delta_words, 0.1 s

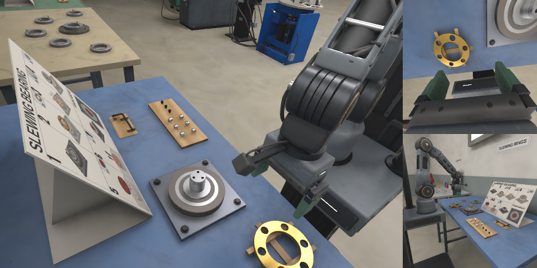R 173 343 280, 0 100 0, -56 0 83, 94. Base. Camera 482, 5 63 77, 100 -8 0

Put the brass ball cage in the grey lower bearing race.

R right 3 down 3 near 1 tipaway 2 ccw 4 close 5 B500500500
